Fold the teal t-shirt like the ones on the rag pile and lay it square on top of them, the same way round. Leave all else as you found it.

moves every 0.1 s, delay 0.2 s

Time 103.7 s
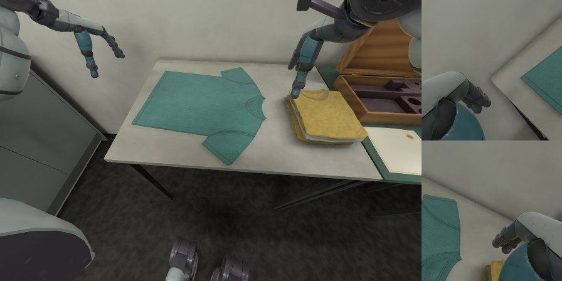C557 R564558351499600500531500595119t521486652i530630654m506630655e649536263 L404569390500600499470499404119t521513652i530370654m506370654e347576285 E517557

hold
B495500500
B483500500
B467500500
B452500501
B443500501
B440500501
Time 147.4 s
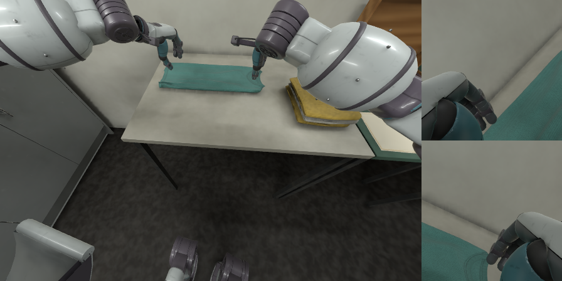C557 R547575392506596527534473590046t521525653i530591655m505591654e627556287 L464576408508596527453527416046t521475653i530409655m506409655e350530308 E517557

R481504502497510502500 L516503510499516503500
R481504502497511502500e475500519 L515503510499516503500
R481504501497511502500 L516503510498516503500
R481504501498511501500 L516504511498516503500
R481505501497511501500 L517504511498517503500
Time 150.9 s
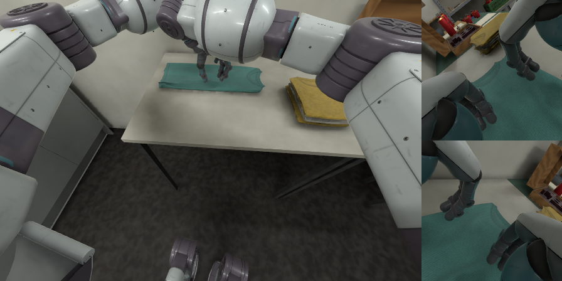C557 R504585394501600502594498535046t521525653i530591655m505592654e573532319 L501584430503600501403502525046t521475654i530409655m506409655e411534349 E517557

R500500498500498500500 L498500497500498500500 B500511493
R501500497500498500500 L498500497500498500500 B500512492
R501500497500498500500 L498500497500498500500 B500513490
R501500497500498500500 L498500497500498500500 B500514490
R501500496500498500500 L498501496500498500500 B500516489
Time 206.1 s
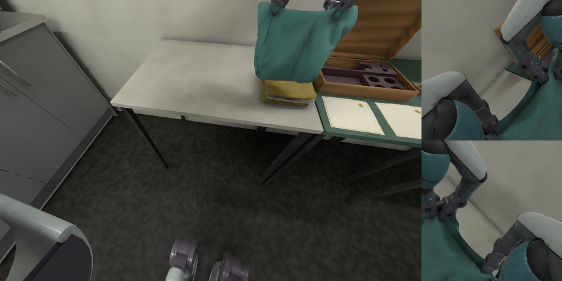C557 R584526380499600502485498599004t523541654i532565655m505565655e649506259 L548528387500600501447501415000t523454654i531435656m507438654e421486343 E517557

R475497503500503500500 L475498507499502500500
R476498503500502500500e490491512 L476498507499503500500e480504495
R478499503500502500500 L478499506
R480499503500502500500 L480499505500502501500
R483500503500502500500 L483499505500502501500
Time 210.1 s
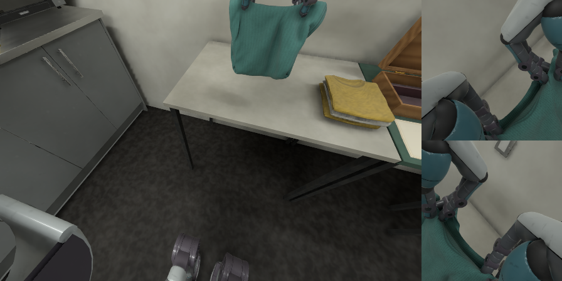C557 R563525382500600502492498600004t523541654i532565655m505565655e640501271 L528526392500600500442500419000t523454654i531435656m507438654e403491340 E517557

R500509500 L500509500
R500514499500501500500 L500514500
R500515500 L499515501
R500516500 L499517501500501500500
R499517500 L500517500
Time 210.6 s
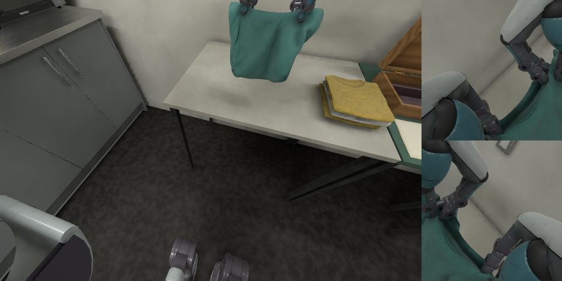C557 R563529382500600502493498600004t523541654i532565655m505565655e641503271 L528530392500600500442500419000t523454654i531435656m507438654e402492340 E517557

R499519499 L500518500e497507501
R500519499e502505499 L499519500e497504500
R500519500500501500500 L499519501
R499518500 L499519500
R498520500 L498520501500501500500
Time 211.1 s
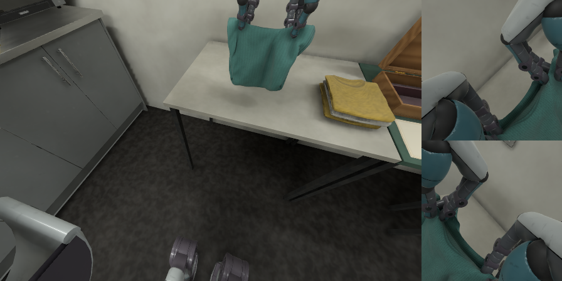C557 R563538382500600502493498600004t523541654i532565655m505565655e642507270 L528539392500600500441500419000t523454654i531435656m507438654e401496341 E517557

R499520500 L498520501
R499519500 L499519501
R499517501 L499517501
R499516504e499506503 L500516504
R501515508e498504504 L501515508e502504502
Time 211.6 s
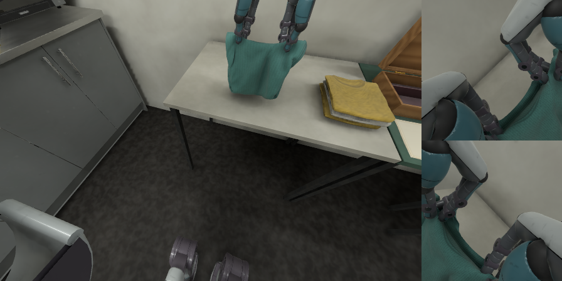C557 R562548382500600502494498600004t523541654i532565655m505565655e643511270 L527549393500600500440500420000t523454654i531435656m507438654e400501341 E517557

R503513514e496503506 L503514514
R506512518 L505511519
R507512522 L506513523
R509513526 L508512526
R508512528500500500500 L509512528
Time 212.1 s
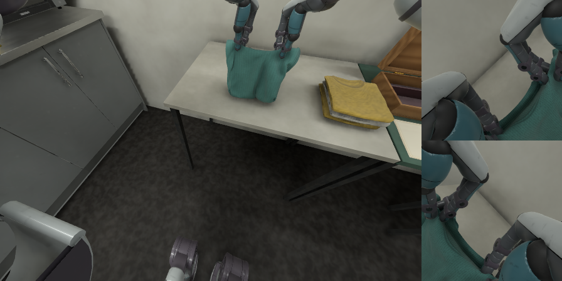C557 R564556389500600502494498600004t523541654i532565655m505565655e642514273 L529557399500600500440500420000t523454654i531435656m507438654e402504343 E517557

R509512528 L508513528
R508513526e491506512 L507514526e515506506
R508515524e492505510 L507514524
R508517524 L507517524
R508519525 L508519526
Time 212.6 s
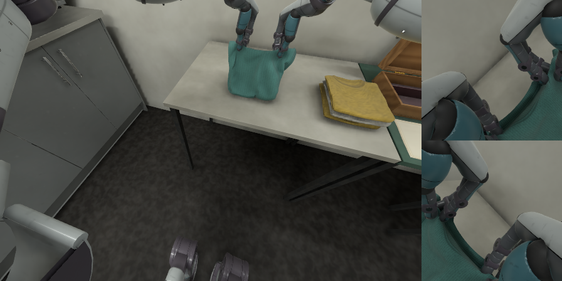C557 R568562402500600501494499600004t523541654i532565655m505565655e637518279 L533563412500600500440500420000t523454654i531435656m507438654e410508347 E517557

R507523526 L507523526
R507524525 L507523525
R507522522 L506522522
R506521518e491509510 L505521518
R504519513e494507507 L504519513e510507502
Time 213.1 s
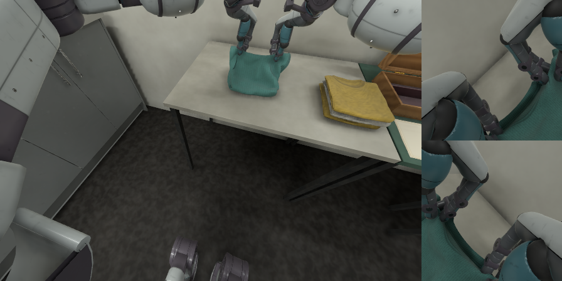C557 R572573414500600501494499600004t523541654i532565655m505565655e631524286 L537574425500600500440499420000t523454654i531435656m507438654e418514350 E517557

R503518509e496507504 L502518509
R502516505 L502515506
R501514503 L501515503
R500513502 L500514502
R500512502 L500512502
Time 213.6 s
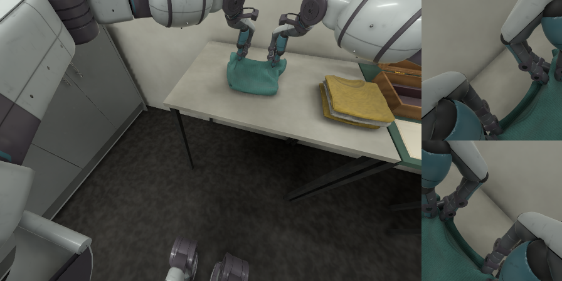C557 R574582420500600501494499600004t523541654i532565655m505565655e628528290 L539583430500600500440500420000t523454654i531435656m507438654e423518352 E517557

R501511501 L500510501
R501510501 L500510501
R501508501 L500509501
R500507500 L500508501
R500506500 L500506500
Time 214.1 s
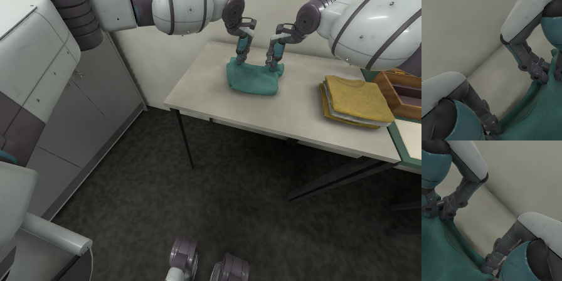C557 R574587421500600502494498600004t523541654i532565655m505565655e628531290 L539588431500600500440500420000t523454654i531435656m507438654e424522352 E517557

R500506500 L500505500
L500503500
hold
hold
hold
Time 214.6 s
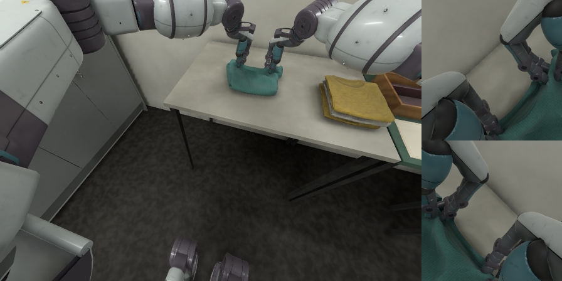C557 R574590421500600502494498600004t523541654i532565655m505565655e628533290 L539591431500600500440500420000t523454654i531435656m507438654e424523352 E517557

hold
Rt502530489i497483493m502491495 Lt502471488i497520491m500505496
Rt500510496i498502498m501507498 Lt500492496i498500498m499489500
Rt498486500i498525501m501520499 Lt499518500i500478500m499474502
Rt498477500i499527500m500526500 Lt500527501i504473500m500470502
Rt498474500i498523499m500521499 Lt500530500i503472498m500476500
Rt500486500i499513499m500514500 Lt500516500i501485499m500487499
Rt500497500i499505500 Lt500504499i501495499m500495499
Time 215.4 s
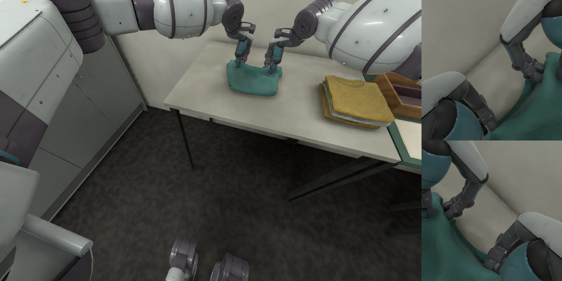C557 R574590421500600502494498600030t522533653i531584655m506583655e628533290 L539591431500600500440500420029t522466653i529418656m506416655e424524352 E517557

Rm500502500 Lm500499500
Li500501500
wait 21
R502496499t500504500i500496500m500497501 L498496500t500497500i500503500m500503500
R503491499t500508500i500492500m500494501 L497491501t500493500i500507500m500506500
R503488498t500511500i500489500m500491500e502491499 L496487501t500490500i500510500m500510500
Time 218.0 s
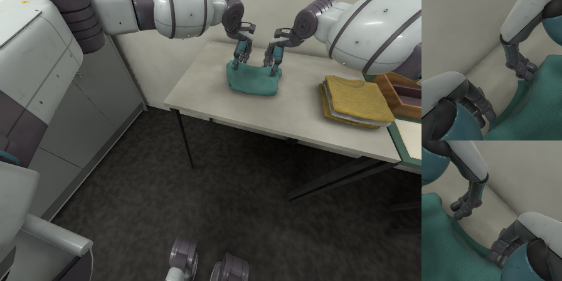C557 R574590421500600502494498600055t521520653i530596655m506596654e628533290 L539591431500600500440500420056t521480653i530404654m506404654e424523352 E517557

R502487498t500511500i500494500m500489500 L496487501t500489500i500511500m500511500
R503488498t500504500i500494500m500494500 L495489501t500499500i500501500m500501500
R503490499500501501500t500504500i500496500m500495500 L496490501t501489498i500507499m500503499e497493499
R502494499t500505499i500494499m500498499 L498493500499500500500t500501500i500501500m500502500e499492499
R502496499t500501500i500499500m500499500 L499495499t500498500i500503500e499494499
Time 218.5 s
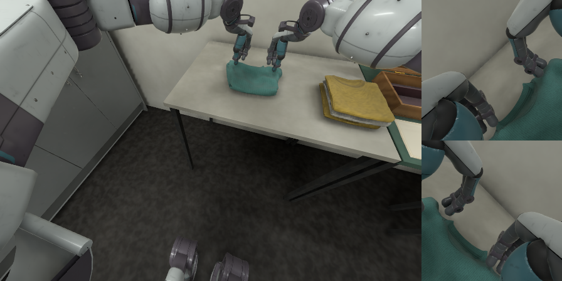C557 R575584420500600502494498600033t521532653i530586655m506584655e629530289 L537586432500600500440500420034t522470653i530415654m506415654e422521352 E517557

R501498499t500501500 L499498498m500499500e499500500
R501500498t500499500i500501500 L498500498t501488497i500508498m500503499e498501500
R500501498 L499502498t500501500i500500501m500501500
R500502498 L499502498t500501501i500499501m500499501
R499503498 L500503498t500495500i500503500m500502500
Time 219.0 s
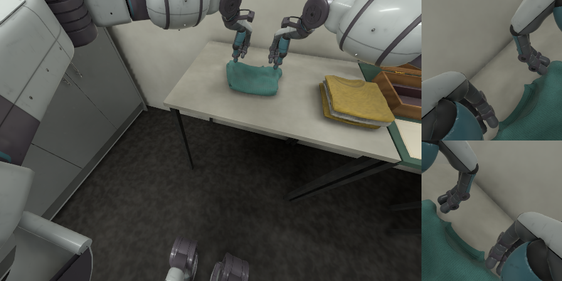C557 R576583419499600502495498600028t521534653i530582655m506583655e630529288 L536583431500600500440500420029t522466652i530419654m506416654e421520351 E517557

R499504498 L500504498t499502501i500499500m500500501
Lt500501500m500501500
hold
R500500500
hold
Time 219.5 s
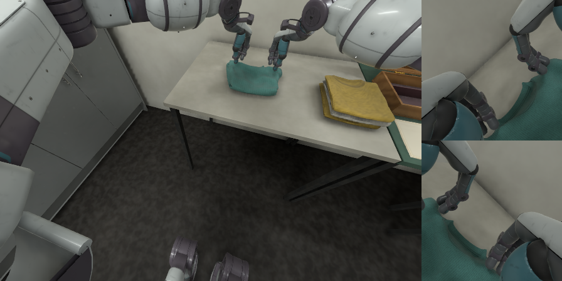C557 R576584418499600502495498600028t521534653i530582654m506583655e630530288 L536585430500600500440500420026t521465653i530420654m506418655e421520351 E517557

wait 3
R500502500 L500502500
R500505500 L500505501
R500507501 L500507501
R500506501 L500507501
R500505501 L500506500
R501505500 L500505500
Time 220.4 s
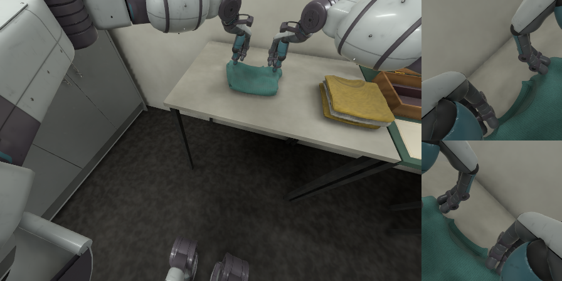C557 R576586418499600502495498600028t521534653i530582654m506583655e630530288 L536586431500600499440500420028t522466653i530418655m506418654e421521351 E517557

R501506500 L501505500
R501506501 L501505501
R500504501 L500504501
hold
hold
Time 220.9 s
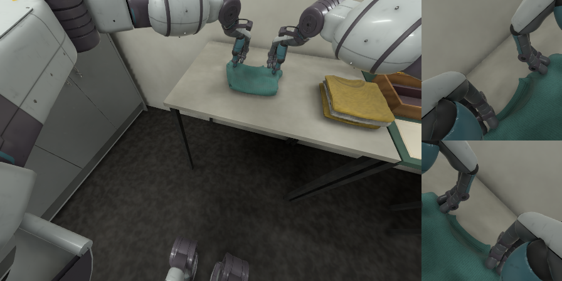C557 R576588419499600502495498600028t521534653i530582654m506583655e630532288 L536589431500600499440500420028t522466653i530418655m506418654e421523352 E517557

hold
hold
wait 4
R500501500t500503500i500497500m500496499 L500502500t500498500i500503500m500503500
R500502500t500504500i500496500m500494499 L500504500t500496500i500505500m500505500
Rt500504500i500496500
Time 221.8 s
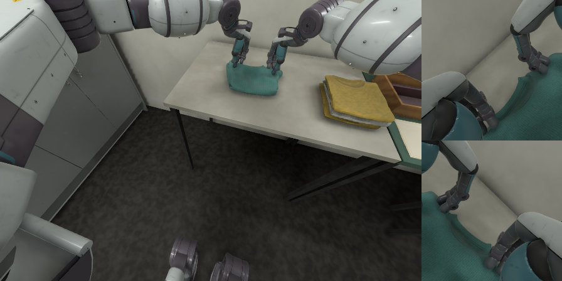C557 R576589419499600502495498600028t521534653i530582654m506583655e630532288 L536590431500600500440500420028t522466653i530418655m506418654e421523352 E517557

Rt500504500i500495500m500496500 Lt500497500i500505500m500505500
Rt500504500i500496500m500496500 Lt500497500i500505500m500505500
Ri500495500 Li500505500m500505500
Rt500504500i500495500m500496500 Lt499497500i500505500m500505500
Rt500504500i500495500m500496500 Lt499497500i500505500m500505500
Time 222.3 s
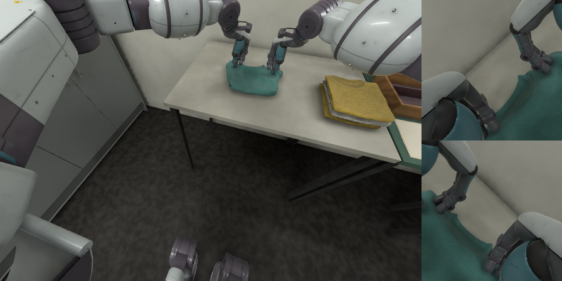C557 R576589419499600502495498600015t522540653i530575655m506575654e630532288 L536591431500600500440500420016t522462653i530426655m506425654e421523352 E517557

Ri500495500m500496500 Lt500497500i500506500m500505500
Rt500504500i500495500m500496500 Lt500496501i500506500m500505500
Rt499504500i500495500m500496500 Li500506500m500505500
Rt499504500i500494500m500496500 Lt500496500i500506499m500505500
Rt500504500i500494499m500496500 Lt500494500i500506499m500506500
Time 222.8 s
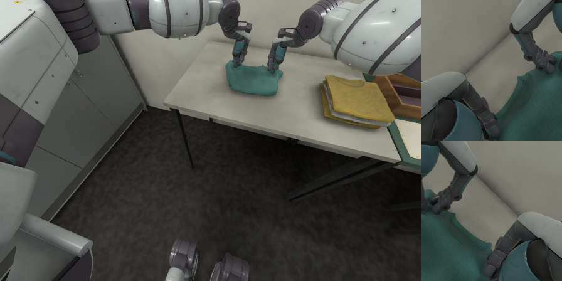C557 R576589419499600502495498600003t522545653i530568655m506569654e630532288 L536591431500600500440500420004t521457653i530433655m506433655e421523352 E517557

Rt500504500i500494499m500496500 Lt500493499
Rt500505500i500496499m500496500
Rt500505500m500495500 Lt500493499
Rt500507499
Rt501509497i499493498m500499499
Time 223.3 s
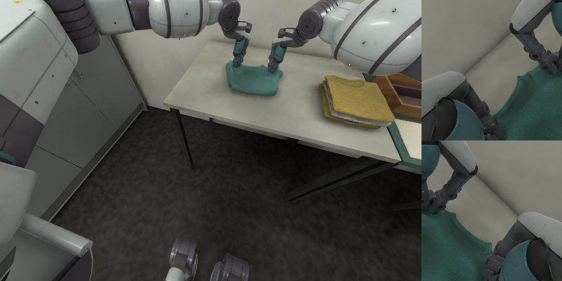C557 R576589419499600502495498600000t521549654i530564655m506563654e630532288 L536591431500600500440500420000t521453654i530438655m506438655e421523352 E517557

Rt502521492i499485494m500495497 Lt500496499m500502499
Rt504531486i498477490m501492495 Lt501485495i499510496m501506497
Rt505533485i498476489m501491495 Lt503474490i498517493m501510495
Lt504466484i498523489m501512493
Rt505531486 Lt504466485
Lt505467485
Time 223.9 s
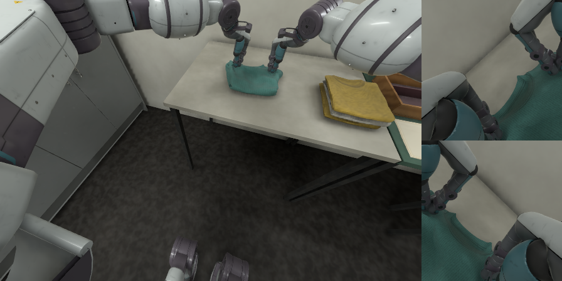C557 R576589419499600502495498600000t520553653i531562655m506560653e630532288 L536591431500600500440500420000t521451654i530439655m506438655e421523352 E517557

hold
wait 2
R500500501 L501500501
R501499502t504524489i497483492m501496497 L501499502t504476490i499517493m501501499
R501499502t502504497i499499498m500508501 L501499502t502495497i500501498m500489502
R501499502t501486500i500513500m500514501 L500499502t501513500i500487500m500482502
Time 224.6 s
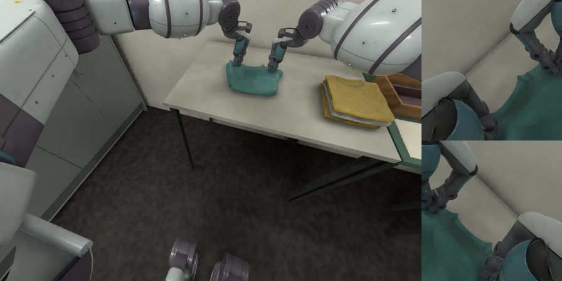C557 R576589419499600502495498600000t520553653i531562655m506560653e630532288 L536591431500600500440500420000t520448653i530438655m505445651e421523352 E517557

Rt502482501i502515501m500518502 Lt501517501i501483500m500483502
Rt502484501i501514500m500514501 Lm501485501
Ri500508500 Li500491500m501490501
Lt500503500
Rt500499500m500501500
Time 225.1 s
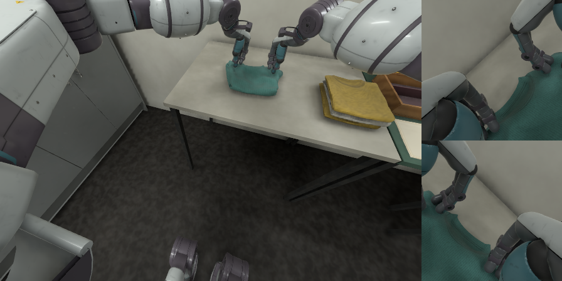C557 R576589420499600502495498600019t521538653i529577655m506578655e629532288 L536590432500600499440500420018t521462653i530422655m505426654e422523352 E517557

hold
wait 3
L501501500
R500502500 L501502500
R500504500 L500504500
R500505500 L500505500
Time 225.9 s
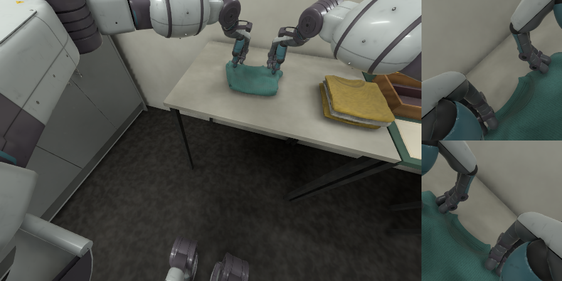C557 R576589420499600502495498600025t521535653i529580655m506580654e629532288 L536590432500600500440500420025t521465653i530419655m506420654e422523352 E517557

R500504500 L500505500
R500503500
L500501500
R500501500 L500501500
hold
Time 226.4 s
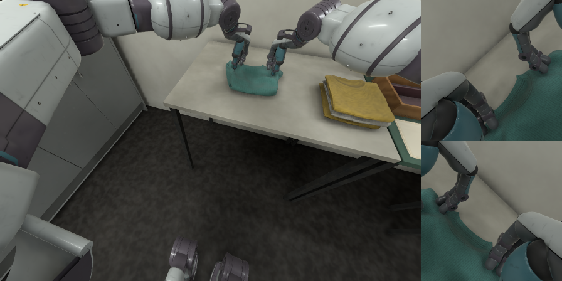C557 R576591420499600502495498600025t521535653i529580655m506580654e629533288 L536592432500600499440500420025t521465653i530419655m506420654e422524352 E517557

hold
R500501500 L500501500
hold
R500501500 L500501500
hold
R500501500 L500501500
L500501500
R500501500
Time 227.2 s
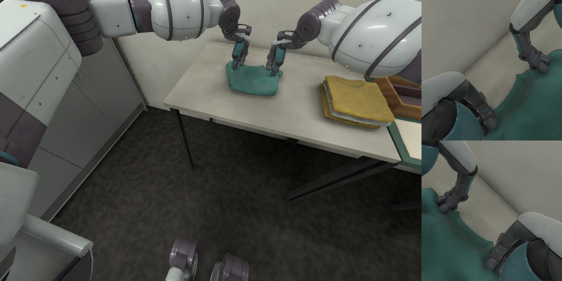C557 R576591420499600502495498600025t521535653i529580655m506580654e629534288 L536593432500600500440500420025t521465653i530419655m506420654e422525352 E517557

R500501501 L500501501
hold
L500502500
R500501500
hold
hold
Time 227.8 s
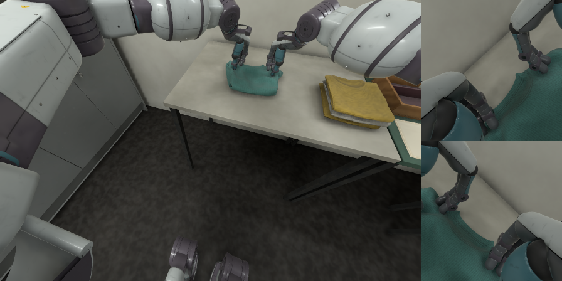C557 R576592420499600502495498600025t521535653i529580655m506580654e629534289 L536593432500600499440500420025t521465653i530419655m506420654e422525352 E517557

R500500500
hold
Rt500501500i500498500m500498500 Lt500497500i500502500m500501500
R500501500t500504500i500494500m500495500 L500501500t500493500i500505500m500505500
R500502500 L500502500
Rt500504500i500494500m500495500 Lt500494500i500505500m500505500
Rt500504500i500494500m500495500 Lt500495500i500505500m500505500
Rt500504500i500493499m500495500 Lt500495500i500506500m500505500
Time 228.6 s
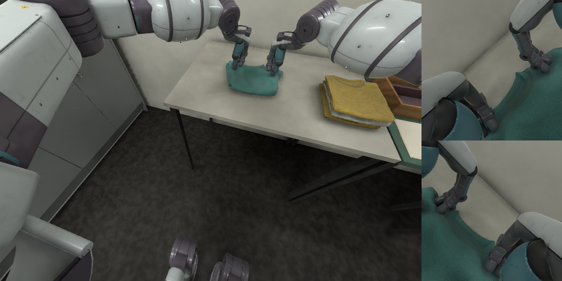C557 R576592420499600502495498600018t521538653i529576655m506577654e629534289 L536594432500600500440500420017t521460654i530423655m506423654e422525352 E517557

R500501500t500504500i500493499m500495500 Lt500494500i500506500m500505500
Rt500504500i500493500m500495500 Lt500494500i500507500m500505500
Rt500504500m500495500 Lt499493499i500507499m500506499
Rt500505500i500494500m500495500 Lt499493499i500508499m500506499
Rt500505500i500494499m500494500 Lt499492499i500508499m500506500
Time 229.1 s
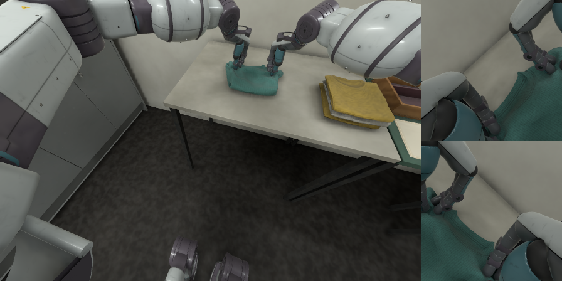C557 R576592420499600502495498600006t522542653i530568655m506570655e629534289 L536594432500600500440500420005t522454654i530429655m506429655e422525352 E517557

Rt500506500m500494500 Lt500495499m500505500
Rt500507499m500494499 Lt500497499i500503499m500506500
Rt500508498i500494498m500497498 Lt500489497i500509497m500504498
Rt501520493i499486495m500493496 Lt501476492i499515494m500507496
Rt503531487i499479491m501490494 Lt503464486i498521491m501510494
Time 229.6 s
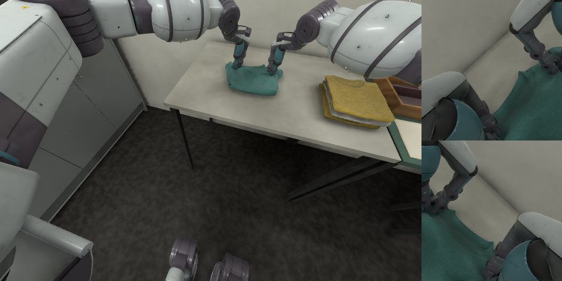C557 R576592420499600502495498600000t522545654i530563655m506564656e629534289 L536594432500600500440500420000t522452655i530434656m506434656e422525352 E517557

Rt504535485i498477489m501489494 Lt504464484i498519491m501512494
Lt505464484
Rt504534485 Lm501512493
hold
hold
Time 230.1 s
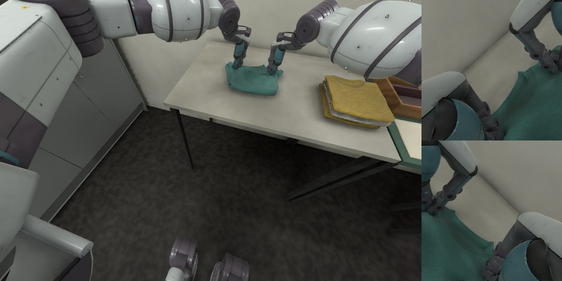C557 R576592420499600502495498600000t522548654i531562655m506560653e629534289 L536594432500600500440500420000t521450654i532440654m506435655e422525352 E517557

Ri497478490
R500500500 L500499500500499500500
R500498499500499499500 L500496499
R499495499 L500493499
R499491498 L499491498
R499489497 L499489497
R499487496 L499487496
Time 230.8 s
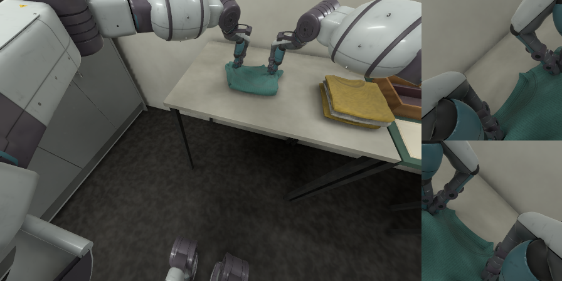C557 R576592419500600502494498600000t521548653i530562655m506560653e629534288 L536593431500600499441500419000t521449654i532440654m506435655e422525352 E517557

R499487496 L499486496
R499486496 L499486496
R499487496 L499486496
R499487496 L499486496e496490498
R499487496 L498487496
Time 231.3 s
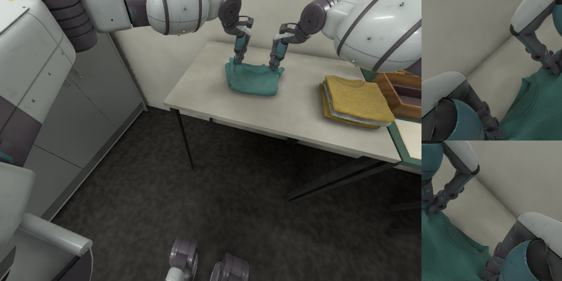C557 R575586418500600502494498600000t521548653i530562655m506560653e630531287 L536587430500600500441500419000t521449654i532440654m506435655e420522351 E517557

R499488497e501490499 L499488497500500500500
R499490497 L499490497
R499492498 L500491498
R499494498 L499495499
hold
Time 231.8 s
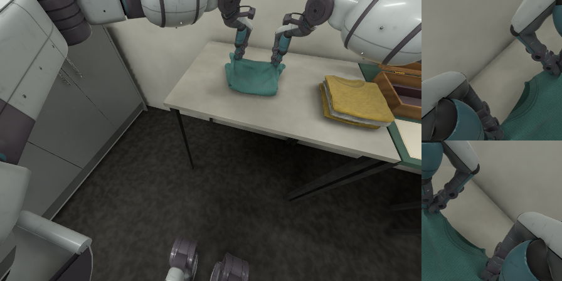C557 R575579416500600502494498600000t521548653i530562655m506560653e631528286 L535580428500600500441500419000t521449654i532440654m506435655e418518351 E517557

L500500500
hold
hold
hold
hold
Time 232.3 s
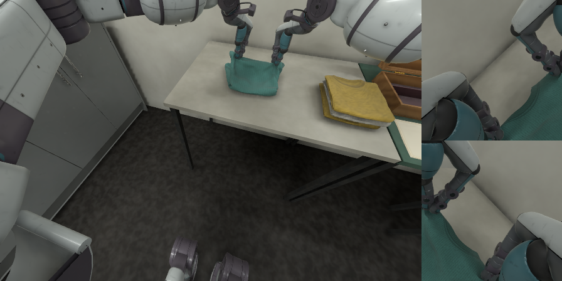C557 R575577415500600502494498600000t521548653i530562655m506560653e632527286 L535578428500600500441500419000t521449654i532440654m506435655e418518351 E517557

hold
hold
hold
R500496499 L499496498501501500500
R499492497500501500500 L499492496
R499487495 L498487495501501500500
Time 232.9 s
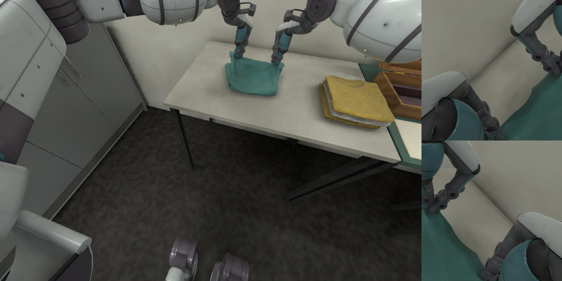C557 R574577415500600502494498600000t521548653i530562655m506560653e632527286 L535578427500600500441500419000t521449654i532440654m506435655e418518351 E517557

R498485494 L498485494
R499483493501500500500 L498483493
R498482493 L498482492501500499500e493489497
R498480492501500499500 L497480492
R497478492501500499500e504487494 L497478492501500500500
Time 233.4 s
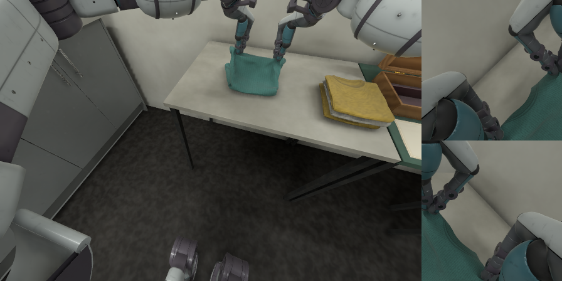C557 R574571413500600503495497600000t521548653i530562655m506560653e633525285 L534572425500600501440501420000t521449654i532440654m506435655e416516350 E517557

R497477491 L498477491501500500500
R498477491501500500500 L498476490
R497476490501500500500 L497477490501500500500
R497476490501500500500 L497476490501500500500
R497476490501500499500 L496475491501500500500e493486495
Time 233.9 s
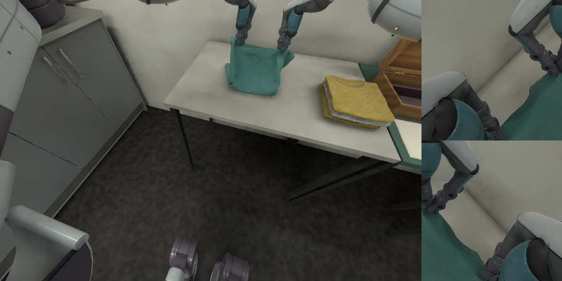C557 R573560409501600505495495600000t521548653i530562655m506560653e635519282 L533562421501600503440503420000t521449654i532440654m506435655e412510348 E517557

R497475490 L497475490501500500500
R497475491501500500500 L497475490501500500500
R498477491501500500500e503487494 L497477490501500500500
R498478491 L498478491
R498478491501500500500 L498478491501500499500e496489496
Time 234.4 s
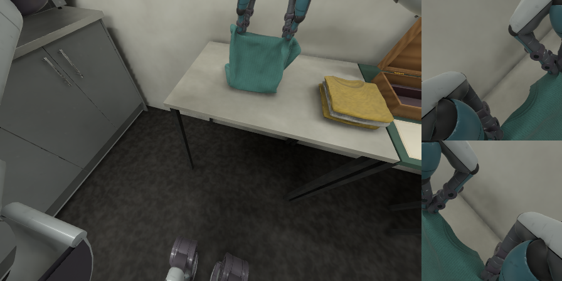C557 R571548404502600507495493600000t521548653i530562655m506560653e637515280 L531548416501600506440506420000t521449654i532440654m506435655e409505346 E517557

R497478492 L498478492e495487495
R498480492501499499500 L497481492
R498483493 L498482493501500500500
R498485494 L498485494
R498487495 L499487495
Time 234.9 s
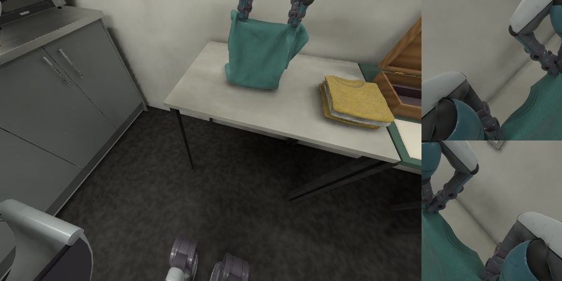C557 R570536399503600509494491599000t521548653i530562655m506560653e638509277 L530537411503600507440508420000t521449654i532440654m506435655e406499344 E517557

R499489496501500500500 L499490496
R500494498 L499493497
hold
hold
hold
